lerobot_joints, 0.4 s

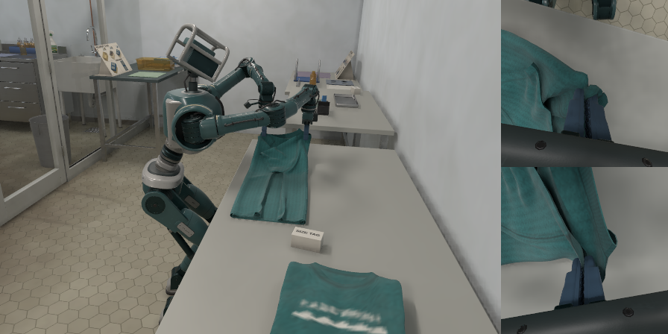R joints 99 -1 -85 54 94 -101 -112, 536 27 928, 0 -3 -100, 20 98 -3, 3. L joints 125 30 -107 117 118 -77 69, 348 73 929, -1 -2 -100, 20 98 -2, 4. Torso joints 259. Base. Camera 159 -1699 1468, 7 93 -37, 100 -6 3
{"right_j1.pos": 99.1, "right_j2.pos": -1.4, "right_j3.pos": -84.7, "right_j4.pos": 53.8, "right_j5.pos": 93.8, "right_j6.pos": -100.8, "right_j7.pos": -112.3, "right_grip.pos": 2, "left_j1.pos": 124.8, "left_j2.pos": 29.7, "left_j3.pos": -107.1, "left_j4.pos": 117.5, "left_j5.pos": 118.3, "left_j6.pos": -77.3, "left_j7.pos": 68.9, "left_grip.pos": 4, "t1.pos": 259.4, "forward.pos": 0.0, "left.pos": 0.0, "turn_left.pos": 0.0}

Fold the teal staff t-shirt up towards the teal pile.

{"right_j1.pos": 102.2, "right_j2.pos": -0.6, "right_j3.pos": -82.2, "right_j4.pos": 53.2, "right_j5.pos": 94.9, "right_j6.pos": -104.0, "right_j7.pos": -113.0, "right_grip.pos": 0, "left_j1.pos": 127.4, "left_j2.pos": 28.2, "left_j3.pos": -103.3, "left_j4.pos": 113.7, "left_j5.pos": 122.9, "left_j6.pos": -82.2, "left_j7.pos": 68.2, "left_grip.pos": 0, "t1.pos": 259.6, "forward.pos": 0.0, "left.pos": -0.2, "turn_left.pos": 0.0}
